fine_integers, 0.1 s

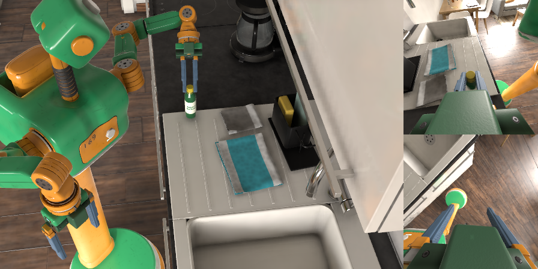R 346 -251 290, 0 0 -100, 0 -100 0, 80. L 151 349 128, 52 -63 -58, -77 -64 0, 21. Camera 843 -475 1195, -40 50 -77, 79 62 0
34590,-25126,28990,31405,-14,4,8000,15079,34864,12848,22579,-10521,11647,2065

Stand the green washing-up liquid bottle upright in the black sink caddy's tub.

34583,-25125,28994,31416,-14,14,8000,15833,35051,15639,22746,-10265,11830,0
